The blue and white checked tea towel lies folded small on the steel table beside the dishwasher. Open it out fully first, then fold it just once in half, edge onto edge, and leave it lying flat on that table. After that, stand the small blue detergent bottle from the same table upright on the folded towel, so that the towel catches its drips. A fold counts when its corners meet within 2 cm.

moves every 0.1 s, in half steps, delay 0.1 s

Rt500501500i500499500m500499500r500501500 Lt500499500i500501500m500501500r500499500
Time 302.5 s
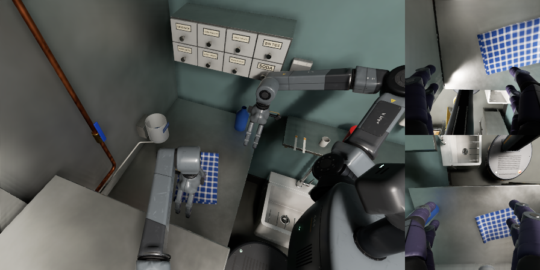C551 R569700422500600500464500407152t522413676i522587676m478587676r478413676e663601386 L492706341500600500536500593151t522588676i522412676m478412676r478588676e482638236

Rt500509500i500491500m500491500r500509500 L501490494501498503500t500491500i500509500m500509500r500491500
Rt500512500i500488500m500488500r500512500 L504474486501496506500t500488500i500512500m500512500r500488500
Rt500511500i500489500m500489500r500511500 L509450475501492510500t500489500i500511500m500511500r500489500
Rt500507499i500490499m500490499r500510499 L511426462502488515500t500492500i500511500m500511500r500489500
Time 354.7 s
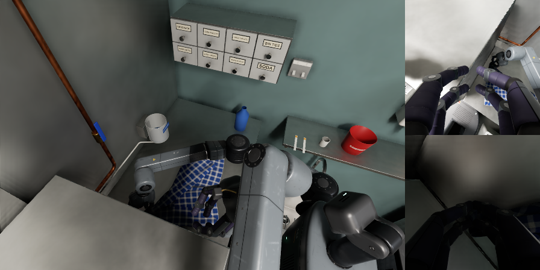C551 R427756341475596489584527547000t522495676i522507677m478509676r478490676e543691388 L503645297436577490485500599014t522516676i522483676m478484676r478516676e512615204

L492548554499508497500e499494532
L491562567499510497500e495496542
L492576577501512498500e494498552
L495590584501514498500e492500559
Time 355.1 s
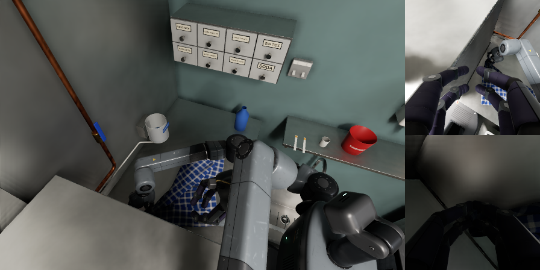C551 R427756341475596489584527547000t522495676i522507677m478509676r478490676e543691388 L501656308437577493491501600014t522516676i522483676m478484676r478516676e511615212

L498602588500518496500e493502564
L502614588500518496500e493506569
L509624585501520494500e495510572
L513632581501522494500e498512572
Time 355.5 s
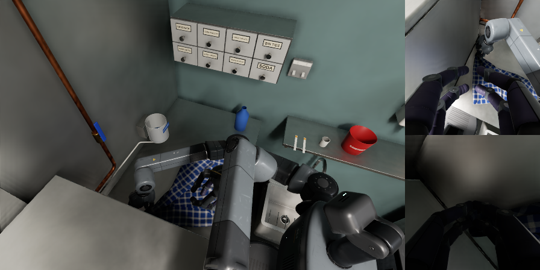C551 R427756341475596489584527547000t522495676i522507677m478509676r478490676e543691388 L500682330439579501504502600014t522517676i522483676m478484676r478516676e509615231

L517634572501520494500e500514573
L521634562501520491500e501518571
L524630552501520491500e502520565
R500500500 L526624542502520492500e505520560
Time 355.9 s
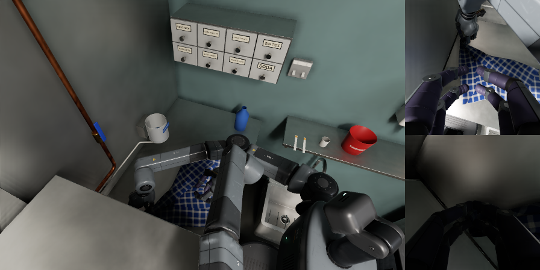C551 R427756342475596489584527547000t522495676i522507677m478509676r478490676e543691388 L503708344443582507516502599014t522517676i522483676m478484676r478516676e510618244

L527614533502520492500e505520553
L526600523501516491500e506520548
L524586517500514493500e505518541
L520570513501512494500e506516532
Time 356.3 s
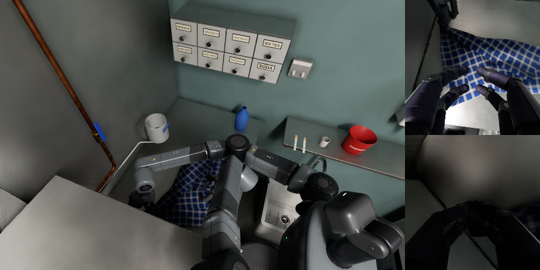C551 R427756342475596489584527547000t522495676i522507677m478509676r478490676e543691388 L510736353450585515530501595014t522517676i522483676m478484676r478516676e511623260

L516550508500510496500e505510522
L511532502e502506513
L506516501501502498500e500504504
Le498500499
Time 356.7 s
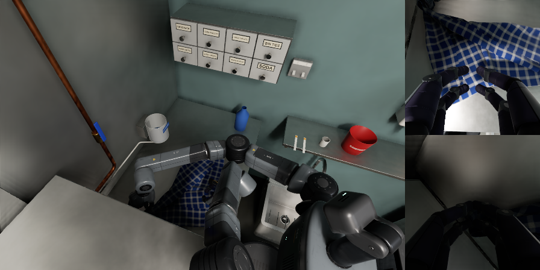C551 R427756342475596489584527547000t522495676i522507677m478509676r478490676e543691388 L513746354453586517536501593014t522517676i522483676m478484676r478516676e512625264

hold
hold
L501500498
hold
hold
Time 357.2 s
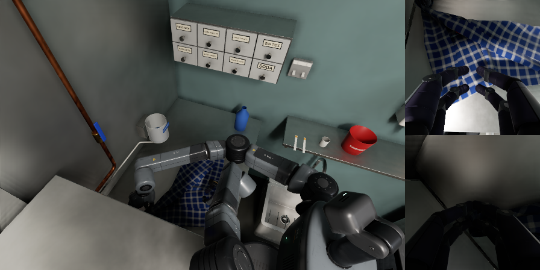C551 R427756342475596489584527547000t522495676i522507677m478509676r478490676e543691388 L513746354453587518536500593014t522517676i522483676m478484676r478516676e512625264

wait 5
L499512502500504500500t500505500i500495500m500494500r500506500
L499528502502508501500t500510500i500490500m500490500r500511500
L498548503502512504500i500491500
L500558504501514506500m500494500
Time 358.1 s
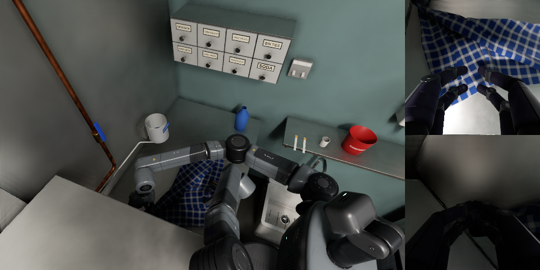C551 R427756342475596489584527547000t522495676i522507677m478509676r478490676e543691388 L513751355453586520540500592027t522524676i522477676m478477676r478523676e512627266

L501552503501510503500r500502500
L501540503502506501500e492524516
L500526500e484526507
L501514498e483522501
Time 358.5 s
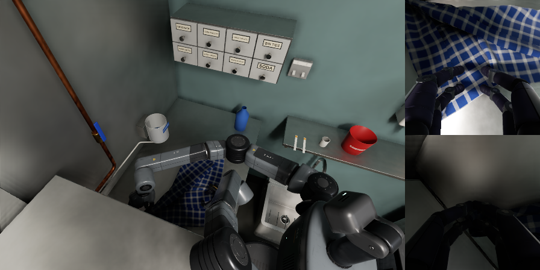C551 R427756342475596489584527547000t522495676i522507677m478509676r478490676e543691388 L513760356453585524546500589034t522526676i522473676m478473676r478527676e512631270

L498504499e489512498
hold
L500504500
hold
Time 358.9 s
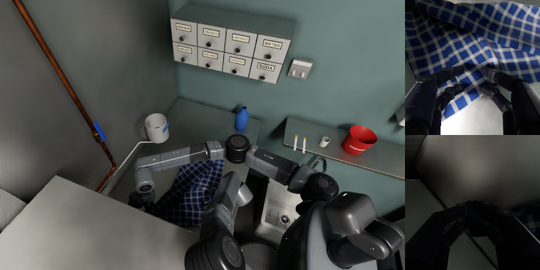C551 R427756342475596489584527547000t522495676i522507677m478509676r478490676e543691388 L513762356453585524546500589034t522526676i522473676m478474675r478527675e509634270

Lm500500501r500500501
Lt500496500i500505500m500504501r500496501
hold
Lt500496500i500505500m500505500r500495500
Lt500496501i500505500m500506500r500494500
Lt500496501i500505500m500506500r500494500
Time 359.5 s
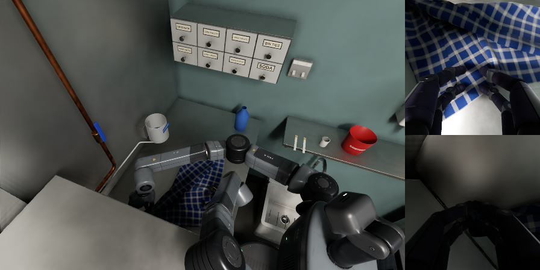C551 R427756341475596489584527547000t522495676i522507677m478509676r478490676e543691388 L513762356453585524546500589024t522522676i522478676m478476676r478524676e509634270

Lt500495500i500505500m500505500r500494500
Lt500494500i500506500m500506500r500494500
Lt500494500i500505500m500506500r500494500
Lt500494500i500506500m500505500r500494500
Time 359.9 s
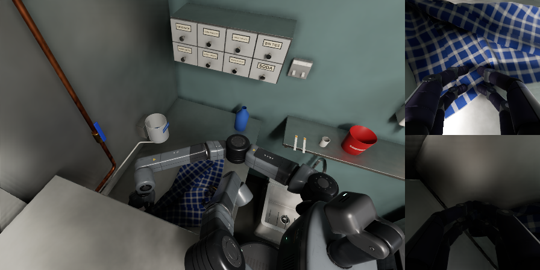C551 R427756341475596489584527547000t522495676i522507677m478509676r478490676e543691388 L513762356453585524546500589011t522515676i522485676m478482676r478518676e509634270

Lt500494500i500506500m500506500r500494500
Lt500494500i500506500m500506500r500494500
Lt500494500i500506500m500506500r500494500
Lt500494500i500506500m500506500r500494500
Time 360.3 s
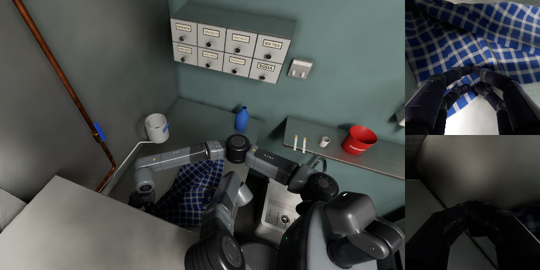C551 R427756341475596489584527547000t522495676i522507677m478509676r478490676e543691388 L513762356453585524546500589000t522509676i522491676m478487676r478513676e509634270

Lt500494499i500507499m500506500r500494500
Lm500506500r500494500
Li500507498m500507499r500493499
Lm500508499r500492499
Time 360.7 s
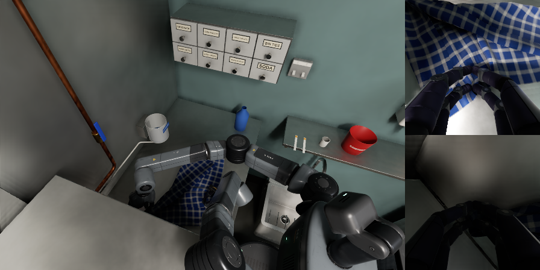C551 R427756341475596489584527547000t522495676i522507677m478509676r478490676e543691388 L513762356453585524546500589000t522507678i522491678m478490677r478509677e509634270

Lt500489495i500515493m500513494r500487494
Lt500481491i500527486m500525487r500475487
Lt500473485i500538477m500536478r500464478
Lt500472484i500539476m500537477r500463477
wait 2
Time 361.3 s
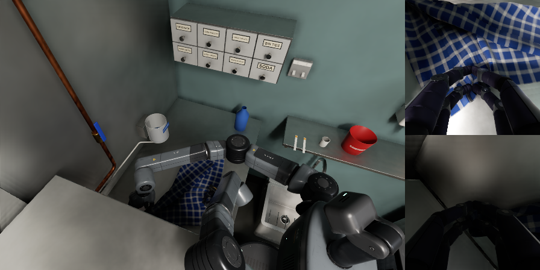C551 R427756341475596489584527547000t522495676i522507677m478509676r478490676e543691388 L513762356453585524546500589000t522505677i522492678m478491677r478508677e509634269

R499496502 L500496496
R498488503 L499480490
R497476505 L498450480
R499466506 L499424467
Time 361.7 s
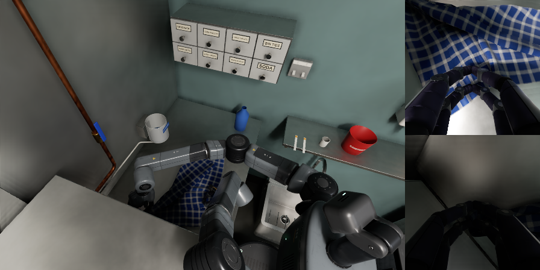C551 R427754343475596489584527547000t522495676i522507677m478509676r478490676e543690388 L512756354453585524546500589000t522505677i522492678m478494676r478506676e508631265

R499460506 L500414455499496502500m500534479
R499460509 L500414446501494503500
R499460513 L498420438501490503500t500502499i500502498m500499500r500500499
R498460515 L499424433499488502500i500501498r500501500e512456420
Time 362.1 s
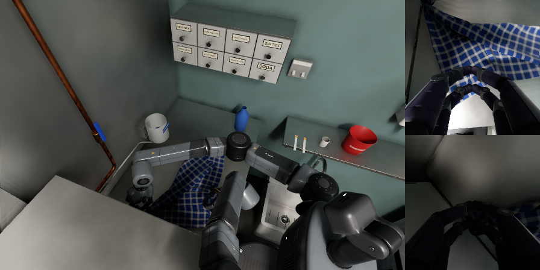C551 R427746344475596489584527547000t522495676i522507677m478509676r478490676e543687388 L512740344451584524543499590000t522505677i522492678m478494676r478506676e508623253

R497460512 L499426429499488502500t500502499m500499500e517458419
R498458511 L500426427501486503500t500496497i500507496m500506497r500494497
R501458510 L500426427501486503500t500496498i500506497r500494497
R500460512 L501428430500488504500
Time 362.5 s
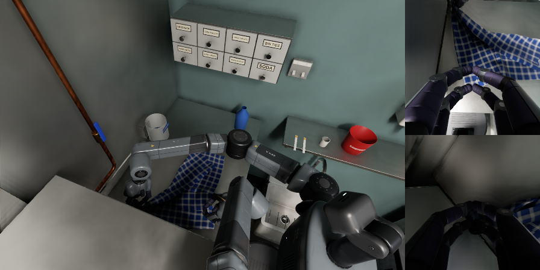C551 R426737347475596489584528547000t522495676i522507677m478509676r478490676e543683389 L512723328448583520535499594000t522507676i522492676m478492676r478508676e511614234

R498466511 L500442443498490503500m500505498
R500478507 L499458460499492502500t500497498
R499490506 L498476477i500505498r500495498
R498496503 L500492493498496499500
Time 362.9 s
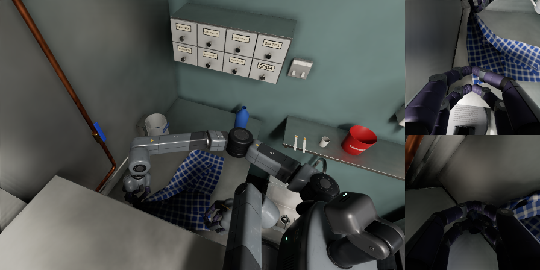C551 R426730349475596489584527547000t522495676i522507677m478509676r478490676e543680389 L512711316445582517529499596000t522508675i522492676m478492676r478508676e515611216

Lt500497499
L500500500m500504498r500496498
hold
Lt500497499i500504498
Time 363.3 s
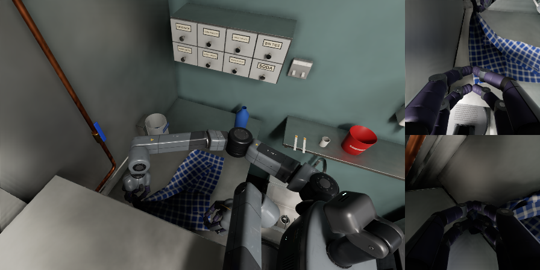C551 R426730349475596489584527547000t522495676i522507677m478509676r478490676e543680389 L512711316445582516528500596000t522508676i522492676m478492676r478508676e515611216

hold
Lt500498498
hold
hold
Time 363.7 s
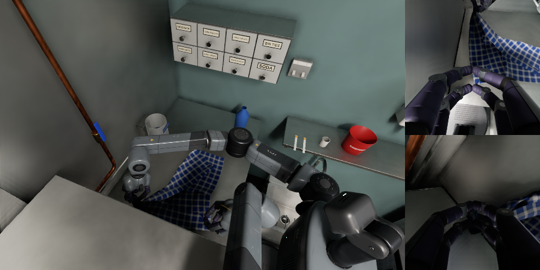C551 R426730349475596489584527547000t522495676i522507677m478509676r478490676e543680389 L512711316445582516528500596000t522508675i522492676m478492676r478508676e515611216

Lr500496498
hold
Lm500503498
hold
hold
Lr500497498
hold
hold
Lt500498499
hold
hold
Li500503499
hold
Lm500503499
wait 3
R503516495 L505488491499494502500
R506538490 L513474480501488503500t500502500i500499500m500499500r500501500
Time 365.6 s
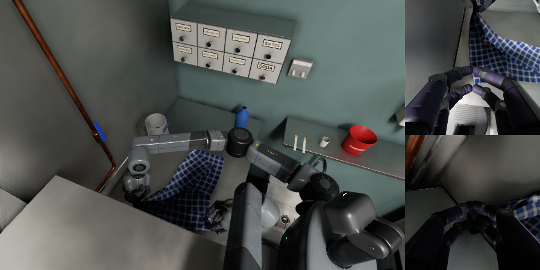C551 R426730349475596489584527547000t522495676i522507677m478509676r478490676e543680389 L512711316445582515527500596000t522508675i522492676m478492675r478508675e515610216

R512564484 L521458466501480503500t500513501i500488501m500488501r500512501e532480482
R516584477 L526444455500472504500t500521501i500477501m500477501r500522501e524486480
R517592476 L529436450500468504500t500520501i500478501m500478501r500522501e510496480
R515590476 L526440450500468504500t500511500i500486500m500486500r500514500e499502486
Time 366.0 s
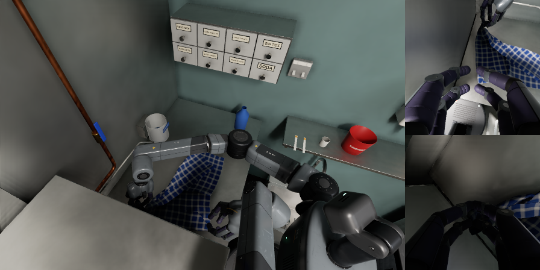C551 R429746345475596489584527547000t522495676i522507677m478509676r478490676e544688390 L517700307441580506510500599028t522525676i522477677m478477676r478523676e520608211

R512572481 L519454462500474504500m500495500r500505500e491506495
R507548488 L513470475499482502500i500499500e496504500
R503520495 L507484488t500499500i500501500m500501500
R502506497 L502494497r500499500
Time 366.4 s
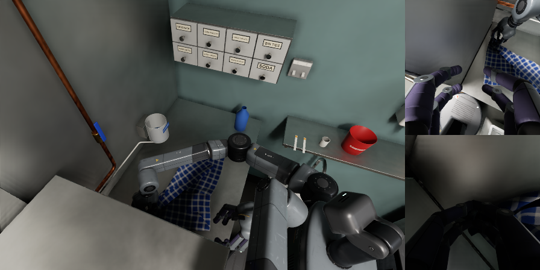C551 R431760342475596489584527547000t522495676i522507677m478509676r478490676e545692390 L521691300439579497494499600044t522532676i522468677m478468676r478531676e519609209

Li500501499
R500500500 Lm500501500
Lr500499500
Lt500499500i500501500m500501500
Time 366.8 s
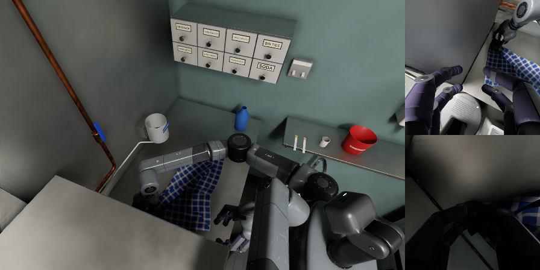C551 R431760341475596489584527547000t522495676i522507677m478509676r478490676e545692390 L521691299439579496494500600041t522531676i522470676m478469676r478531676e519609209

Rt500519489i500469481m500472484r500527485
Rt500499496i500494493m500494495r500506495
Rt500480499i500518498m500516499r500485499
Ri500524500m500522501r500480501
Rt500481502m500523502r500478502
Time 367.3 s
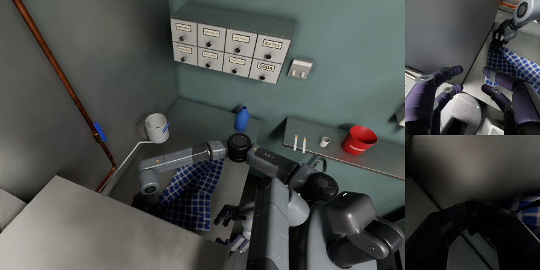C551 R431760341475596489584527547011t522483675i522513674m478515674r478484674e545692390 L521691300439579496494500600040t522530676i522471676m478470676r478530676e519609210

Rm500512501r500489501
Rm500504500r500497500
Rt500498500
Rm500499500
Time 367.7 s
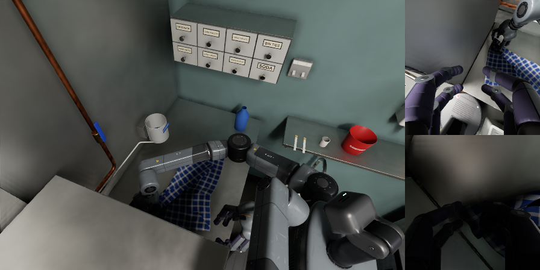C551 R431760341475596489584527547042t522469676i522530676m478531676r478469676e545692390 L521691300439579496494500600040t522530676i522471676m478470676r478530676e519609210

R500498500
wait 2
R500498500
hold
R500496500
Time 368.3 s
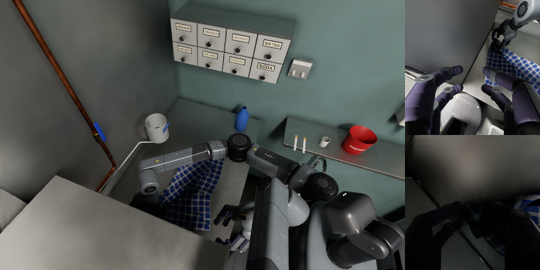C551 R431760342475596489584527547042t522469676i522530676m478530676r478469676e545692390 L521691300439579496494500600040t522530676i522471676m478470676r478530676e519609210

R500494500
R502480501
R505464503
R510452504
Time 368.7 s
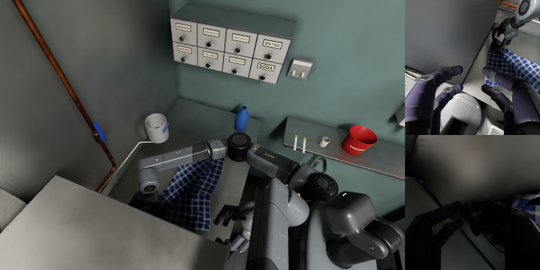C551 R431756342475596489584528547042t522469676i522530676m478530676r478469676e545691391 L521691300439579496494500600040t522530676i522471676m478470676r478530676e519609209

R518446504502496501500
R540452508506484501500
R566464510512474500500
R586472513513466501500e556478551
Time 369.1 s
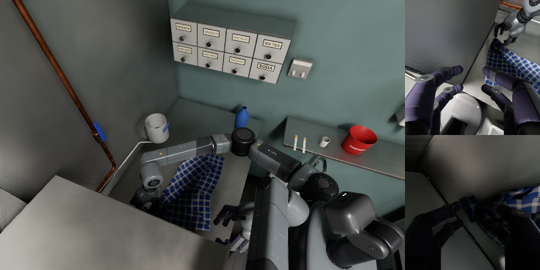C551 R440745343474596491578526557042t522469676i522530676m478530676r478469676e552686398 L521691299439579496494500600040t522530676i522471676m478470676r478530676e519609209

R598478513515460502500e565482552
R600482513516460501500e568484549 Le502498504
R599484511516460501500
R598494509516458501500
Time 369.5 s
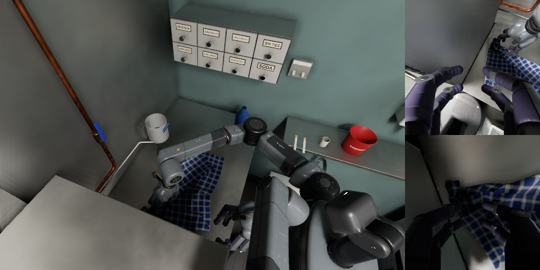C551 R462741347474596495556519581042t522469676i522530676m478530676r478469676e567682409 L521691300439579496494500600040t522530676i522471676m478470676r478530676e519609210

R595502507514458499500
R596518505515458498500
R592528503515458498500
R589534501514458499500
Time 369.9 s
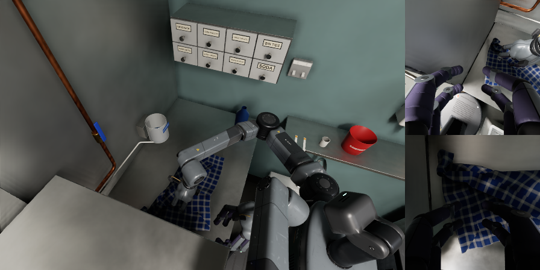C551 R483744348474596498527509596042t522469676i522530676m478530676r478469676e582682416 L521691300439579496494500600040t522530676i522471676m478470676r478530676e519608209

R587534500513460498500
R573526500511468497500
R551518501508476498500
R526510500
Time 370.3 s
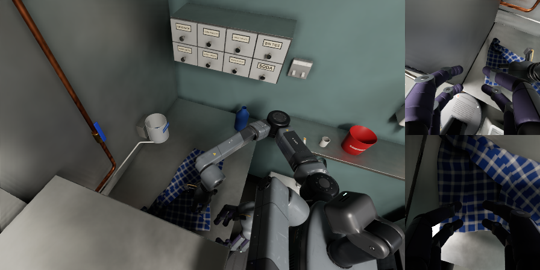C551 R499749349474596500502501600042t522469676i522530676m478530676r478469676e595683419 L521691300439579496494500600040t522530676i522471676m478470676r478530676e519608209

R507504500501496498500
hold
hold
R500512496
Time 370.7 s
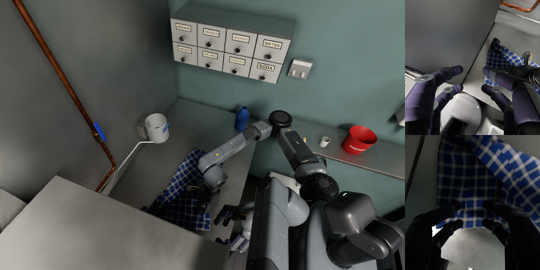C551 R499750349474597500500500600042t522469676i522530676m478530676r478469676e595683420 L521691300439579496494500600040t522530676i522471676m478470676r478530676e519608210

R501526494
R501540491e492506498
R501546491e491506499 Le501500503
R500544493
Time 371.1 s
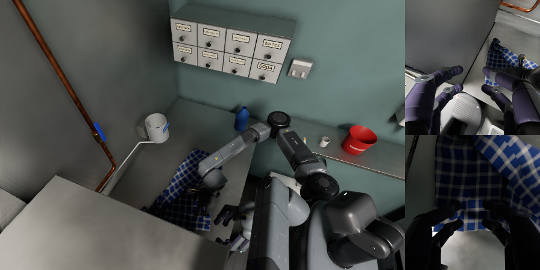C551 R500758347474597500500500600042t522469676i522530676m478530676r478469676e594685419 L521691300439579496493500600040t522530676i522471676m478470676r478530676e519608210

R500534496
R501520498
R501512498
R500504500
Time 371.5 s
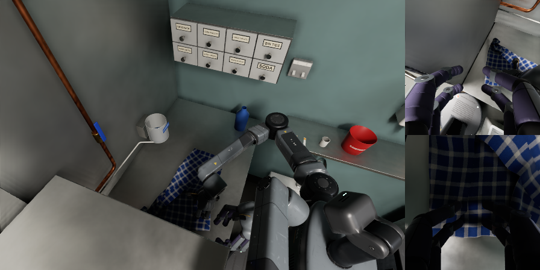C551 R500763346474597500500500600042t522469676i522530676m478530676r478469676e593686419 L521691300439579496494500600039t522530676i522471676m478470676r478530676e519608210

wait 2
Rt500505500i500494500m500495500r500505500
hold
Rt500505500i500494500
Rt500505500i500494500m500495500r500504500
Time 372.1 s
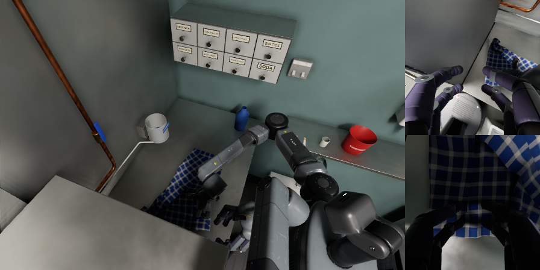C551 R500763346474597500500500600033t522474676i522525676m478527676r478473676e593686419 L521691300439579496494500600039t522530676i522471676m478470676r478530676e519608210

Rt500505500i500494500r500504500
Rt500505500i500494500m500495500r500504500
Rt500505500i500494500m500496500r500504500
Rt500505500i500494500m500496501r500504501
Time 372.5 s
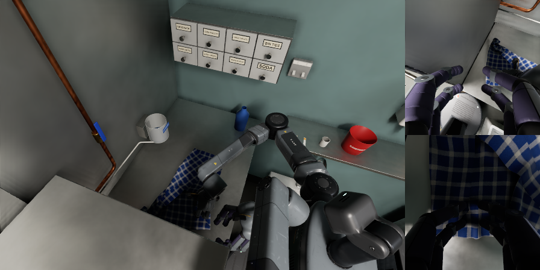C551 R500763346474597500500500600021t522479676i522520676m478524676r478476676e593686419 L521691299439579496494500600039t522530676i522471676m478470676r478530676e519608210

Rt500505500i500494500m500496501r500504501
Rt500505500i500494500m500495500r500505500
Rt500505500i500494500m500494500r500506500
Rt500505500i500494500m500494500r500506500
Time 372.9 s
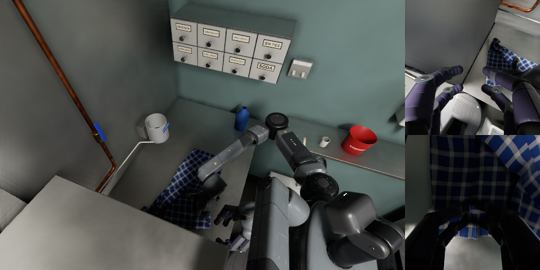C551 R500763346474597500500500600006t522486676i522512676m478519676r478480676e593686419 L521691299439579496494500600039t522530676i522471676m478470676r478530676e519608210

Rt500505500i500494500m500495500r500506500
Rt500505500i500494500m500494500r500506500
Rt500506500i500494500m500494500r500506500
Rt500506500i500494499m500494500r500506500
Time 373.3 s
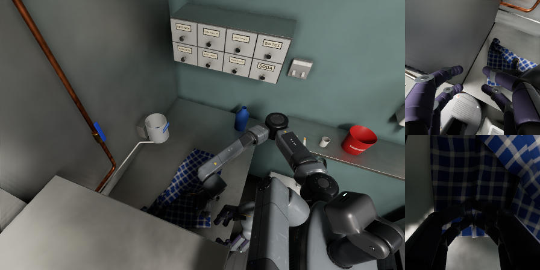C551 R500763346474597500500500600000t522491677i522507678m478513676r478486676e593686419 L521691299439579496494500600039t522530676i522471676m478470676r478530676e519608210

Rt500507499m500494500r500506500
Rm500494499r500506499
Rm500493499r500507499
Rm500497499r500507499
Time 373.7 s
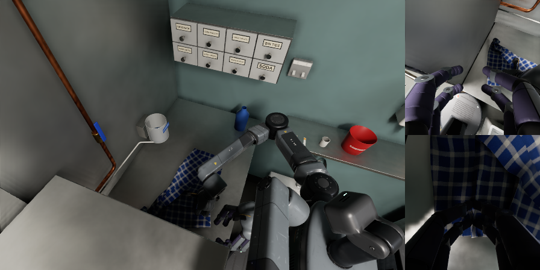C551 R500763346474597500500500600000t522493678i522508679m478510677r478490677e593686419 L521691299439579496494500600039t522530676i522471676m478470676r478530676e519608210

Rt500510496i500486494m500490496r500510496
Rt500519491i500474486m500477489r500522489
Rt500527485i500462477m500465480r500533480
R500502500t500528483i500460474m500463477r500536478
R501494498m500463478
R503478499t500527484
R505460496i500460475r500535479
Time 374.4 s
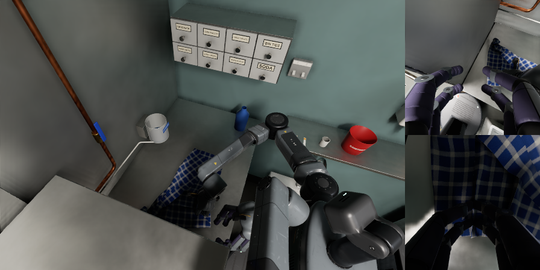C551 R500762346475597500500500600000t522495677i522508678m478510677r478491676e593686419 L521691300439579496494500600039t522530676i522471676m478470676r478530676e519608210

R508442491
R510426487
R511414486
R515410483501502498500
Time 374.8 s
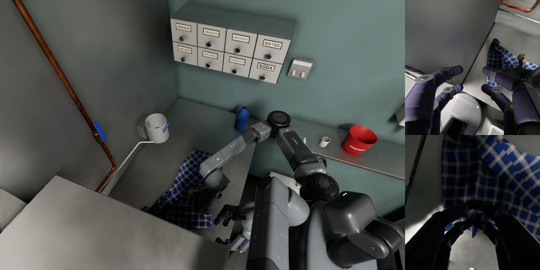C551 R502748344474597500500500600000t522495677i522508678m478510677r478491676e594682419 L521691300439579496494500600039t522530676i522471676m478470676r478530676e519608210

R516406482500506496500e485466498 Le501500498
R514404481500510493500e474460493
R513406482501514491500
R513408480499516490500
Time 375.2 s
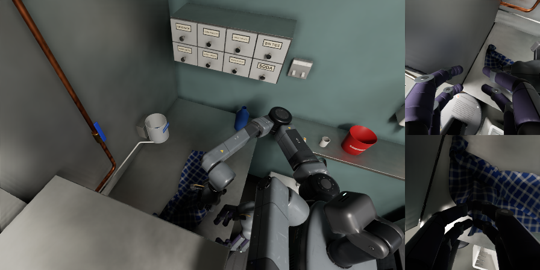C551 R505727340477597502506500600000t522495677i522508678m478510677r478491676e589674418 L521691300439579496494500600039t522530676i522471676m478470676r478530676e519609209

R510420483498514492500
R507444488500510493500
R506468494500506496500
R501486498
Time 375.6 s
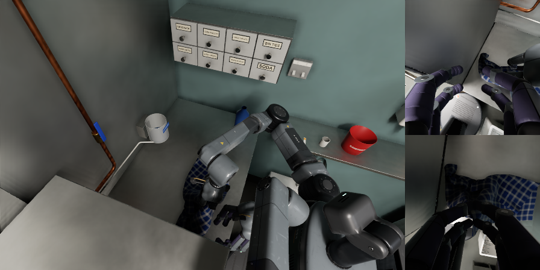C551 R508711337483598503515500599000t522495677i522508678m478510677r478491676e584670416 L521691299439579496494500600039t522530676i522471676m478470676r478530676e519609209

hold
R500500500
hold
hold
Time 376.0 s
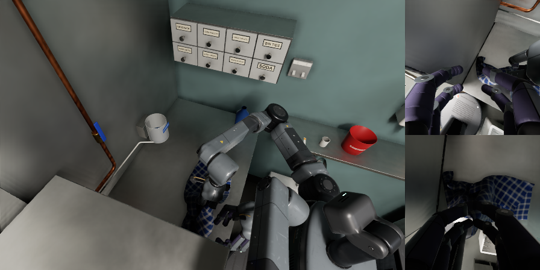C551 R508710337483598503516500599000t522495677i522508678m478510677r478491676e584669416 L521691300439579496494500600039t522530676i522471676m478470676r478530676e519609209

hold
hold
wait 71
L506510501500506500500
L512524503498514499500
